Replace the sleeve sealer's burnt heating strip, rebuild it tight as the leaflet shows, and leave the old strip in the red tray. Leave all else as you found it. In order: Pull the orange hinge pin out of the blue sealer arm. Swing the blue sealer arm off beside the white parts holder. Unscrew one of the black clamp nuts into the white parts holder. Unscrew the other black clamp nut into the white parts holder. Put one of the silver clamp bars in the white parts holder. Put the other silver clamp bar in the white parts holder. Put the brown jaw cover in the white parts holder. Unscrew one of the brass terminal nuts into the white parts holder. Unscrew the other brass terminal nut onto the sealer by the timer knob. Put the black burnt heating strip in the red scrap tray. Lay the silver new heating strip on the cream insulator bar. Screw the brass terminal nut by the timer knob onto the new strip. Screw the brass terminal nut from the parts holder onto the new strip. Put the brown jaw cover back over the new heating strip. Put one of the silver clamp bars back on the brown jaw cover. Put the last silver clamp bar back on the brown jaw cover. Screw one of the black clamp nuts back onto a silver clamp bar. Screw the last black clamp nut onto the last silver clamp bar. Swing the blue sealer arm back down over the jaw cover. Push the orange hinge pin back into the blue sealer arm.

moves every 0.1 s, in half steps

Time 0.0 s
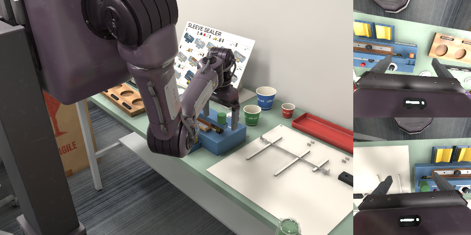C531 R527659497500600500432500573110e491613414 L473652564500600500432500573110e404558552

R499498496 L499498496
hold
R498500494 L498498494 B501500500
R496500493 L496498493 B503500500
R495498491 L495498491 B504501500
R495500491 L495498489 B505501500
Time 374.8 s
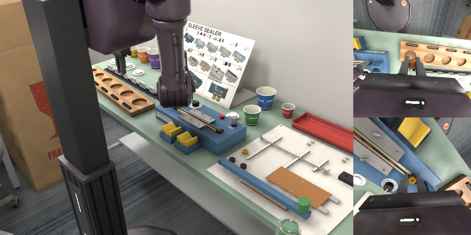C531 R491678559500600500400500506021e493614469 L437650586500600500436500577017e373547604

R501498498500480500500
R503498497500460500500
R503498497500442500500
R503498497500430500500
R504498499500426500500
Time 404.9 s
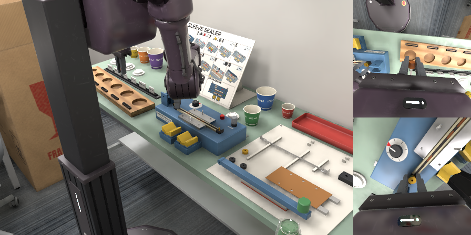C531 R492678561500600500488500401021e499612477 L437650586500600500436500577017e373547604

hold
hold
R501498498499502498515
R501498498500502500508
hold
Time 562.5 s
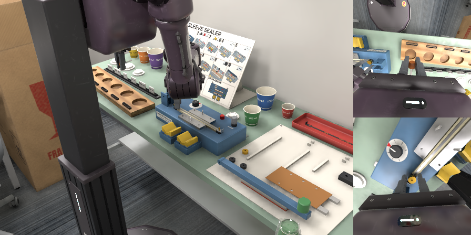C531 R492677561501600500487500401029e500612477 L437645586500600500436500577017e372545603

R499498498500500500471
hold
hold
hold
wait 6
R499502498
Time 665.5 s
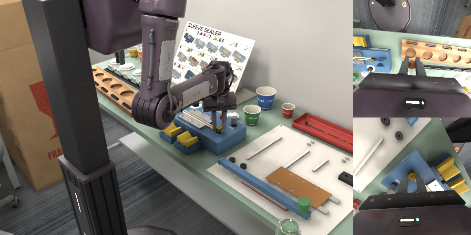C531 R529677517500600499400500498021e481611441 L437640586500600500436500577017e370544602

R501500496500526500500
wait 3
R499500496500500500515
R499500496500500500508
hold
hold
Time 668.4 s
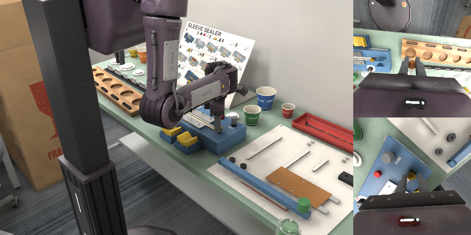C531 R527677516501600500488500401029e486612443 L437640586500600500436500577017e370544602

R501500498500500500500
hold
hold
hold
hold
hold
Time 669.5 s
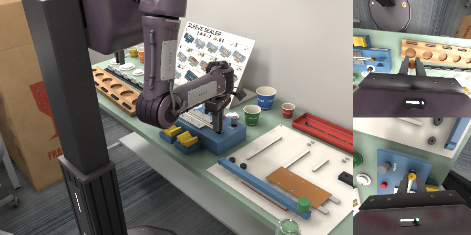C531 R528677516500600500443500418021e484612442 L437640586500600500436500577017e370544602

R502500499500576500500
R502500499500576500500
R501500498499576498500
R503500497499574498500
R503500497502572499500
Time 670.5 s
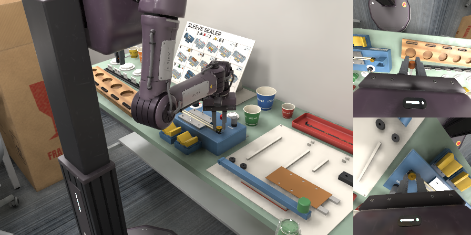C531 R529677517501600500400501506021e481611441 L437640586500600500436500577017e370544602

hold
R501498496500498500514
R501498496500498500508
hold
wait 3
R499500498
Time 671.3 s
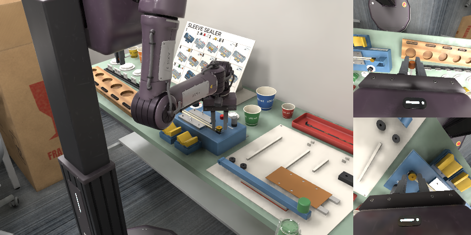C531 R529677516501600500400501505029e481611441 L437640586500600500436500577017e370544602

R500500500500500500500
hold
hold
hold
R499500496500476500500
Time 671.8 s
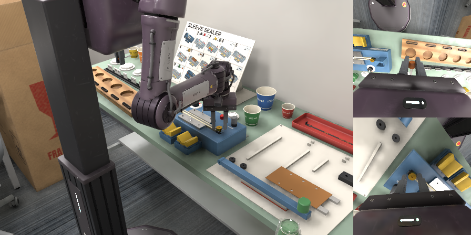C531 R529677516501600499400501503029e481611441 L437640586500600500436500577017e370544602

R497500497500450500500
R497500497500428500500
R497500497500414500500
R496498495500408500500
R496498495500408500500
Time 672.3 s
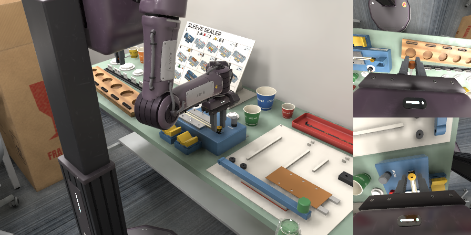C531 R528677516501600500426501433029e483611441 L437640586500600500436500577017e370544602

R498500494499408502500
R498500494499410502500
R499500496500422500500
R498500494500442500500
R499500496501468502500
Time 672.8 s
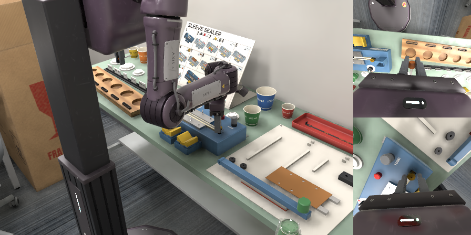C531 R527677515501600499486499401029e486612443 L437640586500600500436500577017e370544602

hold
hold
hold
R501500498500500500471
hold
hold
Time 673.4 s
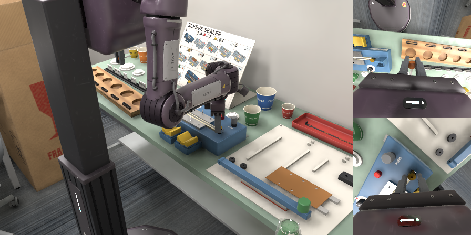C531 R527677516500600500489500401029e486612444 L437640586500600500436500577017e370544602

R499498496
hold
hold
hold
hold
R499498496500508500500
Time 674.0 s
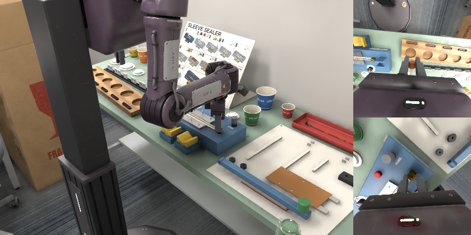C531 R527677516500600500488500401021e486612443 L437640586500600500436500577017e370544602

R499500496500516500500
R499500498500522500500
R499500498500526500500
R499500498500528500500
R499500498500528500500
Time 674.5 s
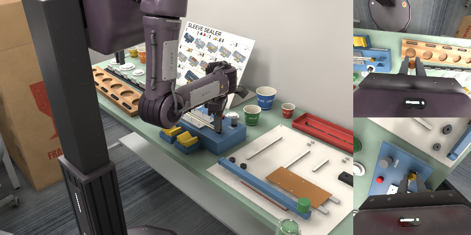C531 R528677516500600499468500405021e485612443 L437640586500600500436500577017e370544602

R499500498500528500500
R499500498500528500500
R499500498500528500500
R499500498499528498500
R499500498499526498500
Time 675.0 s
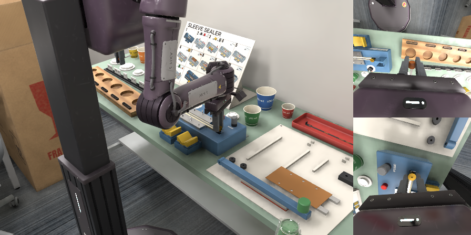C531 R528677516501600499444500417021e484612442 L437640586500600500436500577017e370544602

R499500498502526499500
R499500498502528499500
R499500498500528500500
R499500498500526500500
R499500498500526500500
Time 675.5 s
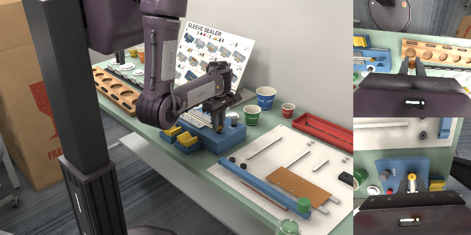C531 R528677516501600499425500434021e483611441 L437640586500600500436500577017e370544602

R499500498502528499500
R499500498502528499500
R499500498500528500500
R499500498500528500500
R499500498500526500500
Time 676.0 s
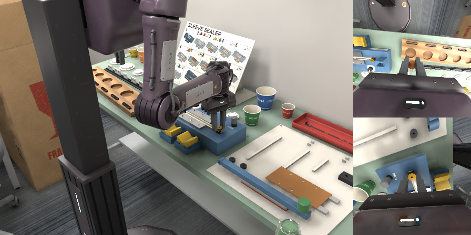C531 R528678516501600499410501457021e483611441 L437640586500600500436500577017e370544602

R499500498500526500500
R499500498502528499500
R499500498502528499500
R501500498500528500500
R501500498500528500500
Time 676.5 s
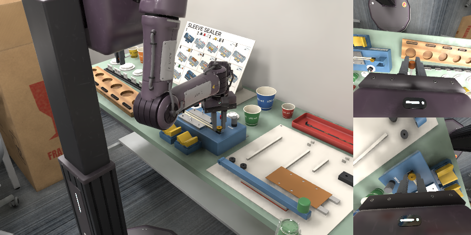C531 R528678516501600499402501482021e482611441 L437640586500600500436500577017e370544602

R501500498500526500500
R501500498500526500500
R501500498502522499500
R501500498502518499500
R501500498500510500500
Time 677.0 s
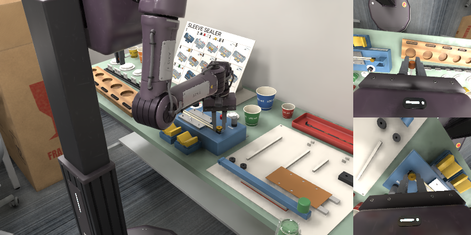C531 R529678516501600499400501504021e481611441 L437640586500600500436500577017e370544602

hold
hold
R501500498500500500515
R501500498500500500508
hold
hold
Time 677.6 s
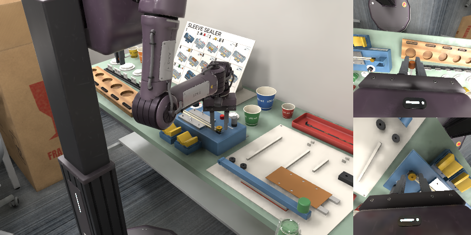C531 R529678516501600499400501505036e481611441 L437640586500600500436500577017e370544602

hold
hold
hold
hold
R497498497500476500500
R497498497500450500500
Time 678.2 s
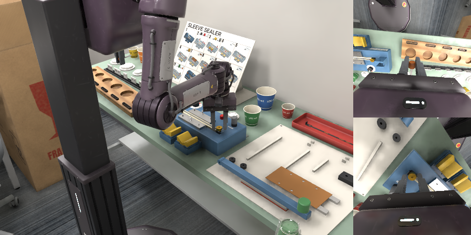C531 R529677516501600499400501498029e482611441 L437640586500600500436500577017e370544602

R499500496500430500500
R499500496501414502500
R496500495501408502500
R494498495500408500500
R496500495500408500500
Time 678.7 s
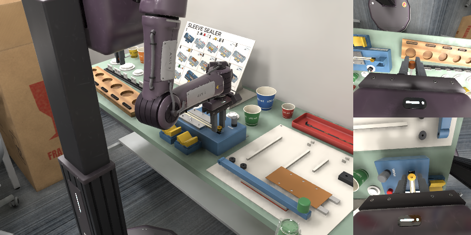C531 R528677516501600500432500427029e484611441 L437640586500600500436500577017e370544602

R498500494501410502500
R498500494501424502500
R498500494500442500500
R501498496500468500500
R501498498500490500500
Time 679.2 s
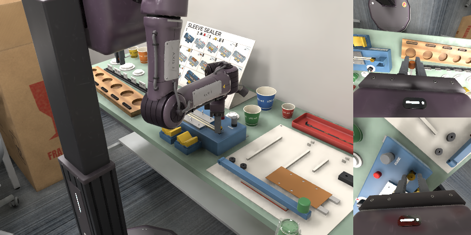C531 R527678515501600500487500401029e486612443 L437640586500600500436500577017e370544602

hold
hold
R499500498500500500471
hold
hold
hold
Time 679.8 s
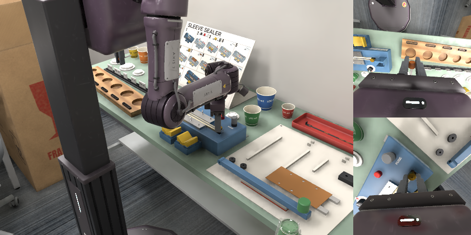C531 R527677516501600500488500401021e487612443 L437640586500600500436500577017e370544602

hold
hold
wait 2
R499500496500508500500
R499500496500516500500
R499500496500522500500
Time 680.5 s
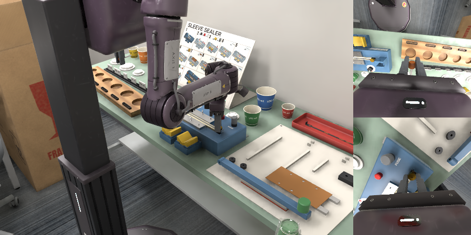C531 R527677516501600500481500402021e486612443 L437640586500600500436500577017e370544602

R499500496500526500500
R499500496500528500500
R499500496500528500500
R499500496500528500500
R499500496500528500500
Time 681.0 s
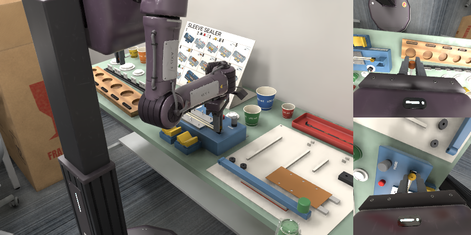C531 R528677516501600500456500410021e485612442 L437640586500600500436500577017e370544602

R499500496500528500500
R499500496500530500500
R499500496500530500500
R499500496500528500500
R499500496500528500500
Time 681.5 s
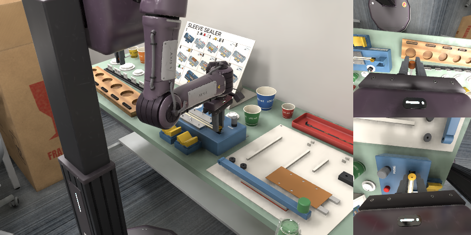C531 R528677516501600499434500425021e484612442 L437640586500600500436500577017e370544602

R499500496500528500500
R499500496500528500500
R499500498500528500500
R499500498500528500500
R499500498502528499500
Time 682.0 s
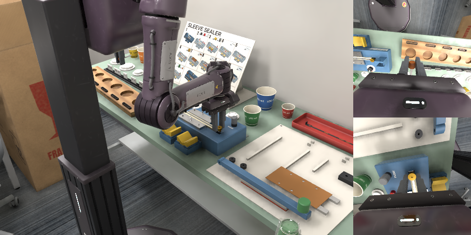C531 R528677516500600499417500445021e483611442 L437640586500600500436500577017e370544602

R501500498502528499500
R501500498500528500500
R501498498500528500500
R501498498500528500500
R501498498500528500500
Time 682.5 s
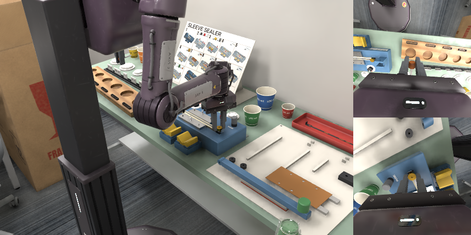C531 R528677517500600499405500468021e482611441 L437640586500600500436500577017e370544602

R501498498500528500500
R501498498500528500500
R501498498500528500500
R501498498500520500500
R501498498500514500500
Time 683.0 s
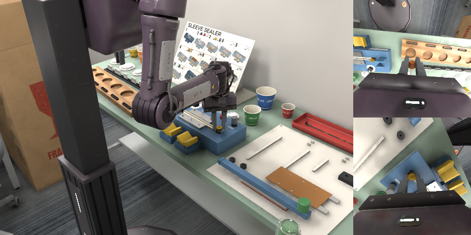C531 R529678517500600499401500490021e481611441 L437640586500600500436500577017e370544602

R501498498500510500500
R501498498501510498500
R501498498501510498500
R501498498500510500500
R501498498500508500500
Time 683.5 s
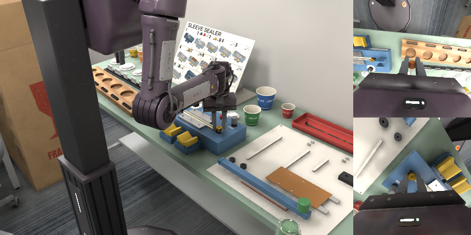C531 R529677516501600499400501498021e482611441 L437640586500600500436500577017e370544602

R501498498500508500500
R501498498500506500500
R501498498500506500500
R501498498502506499500
R502498499502506499500
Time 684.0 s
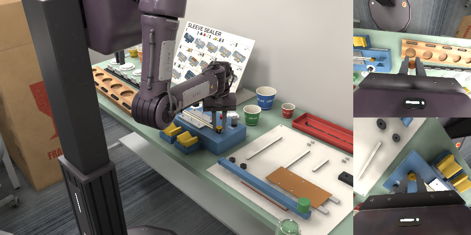C531 R529677516501600500400501504021e481611441 L437640586500600500436500577017e370544602

hold
hold
R501498498500502500514
R501498498500502500508
hold
hold
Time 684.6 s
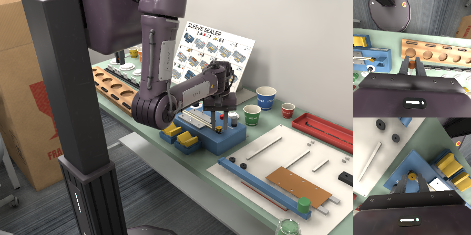C531 R529677517500600499400500505035e481611441 L437640586500600500436500577017e370544602

hold
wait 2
R499500498
hold
hold
R499500498500476500500
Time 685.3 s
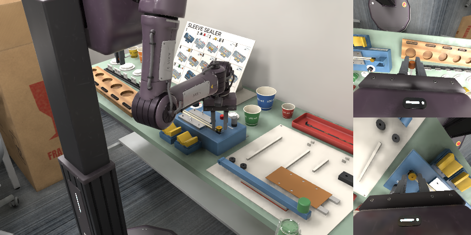C531 R529677517500600499400500503029e481611441 L437640586500600500436500577017e370544602

R498500499500448500500
R497500497500428500500
R496498495500414500500
R496498495500408500500
R496500495500408500500
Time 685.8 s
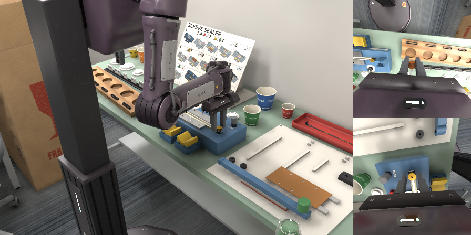C531 R528677516501600499420501440029e483611441 L437640586500600500436500577017e370544602

R498500494501408502500
R500500494499410502500e503502510
R498500494498424501500
R498500494500442500500
R501498496500468500500
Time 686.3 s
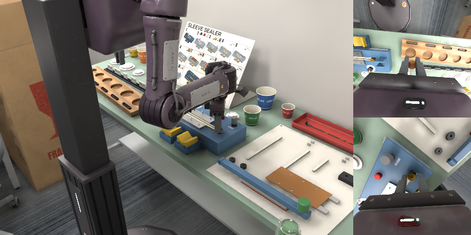C531 R528677516501600499484499401029e485612442 L437640586500600500436500577017e370544602

R499498498500490500500
R499500498
hold
R499498498501502502471
R499498498
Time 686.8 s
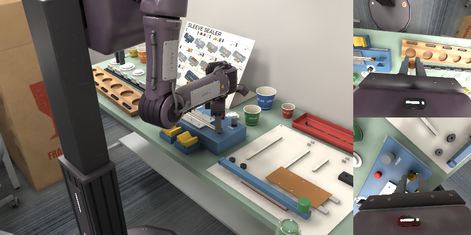C531 R528677516500600499488499401029e485612443 L437640586500600500436500577017e370544602

R499500498500500500500
hold
hold
hold
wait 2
R499500496500506500500
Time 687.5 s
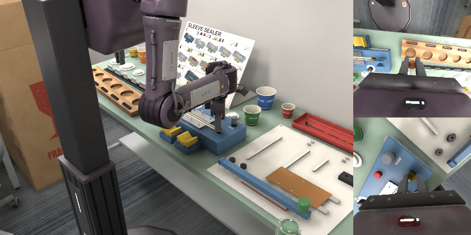C531 R528677516500600499487499401021e485612443 L437640586500600500436500577017e370544602

R499500496500514500500
R499500496500522500500
R499500496500526500500
R499500496500528500500
R499500496500494500500
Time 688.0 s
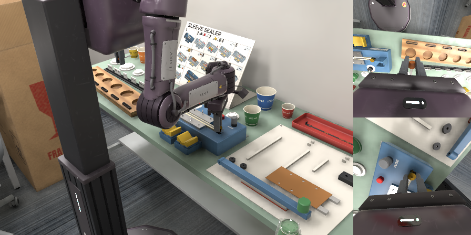C531 R527677516500600500469500405021e484612442 L437640586500600500436500577017e370544602

hold
hold
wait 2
R499496496500500500500
R499494496500502500500
R499494496500504500500
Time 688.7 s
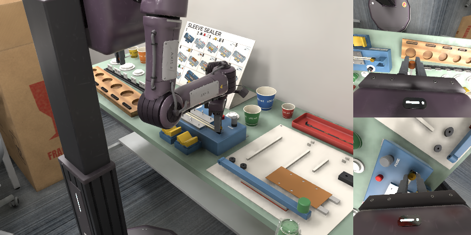C531 R527677516500600500476500403021e484612442 L437640586500600500436500577017e370544602

hold
hold
R501494496500502500500
R501496496500504500500
hold
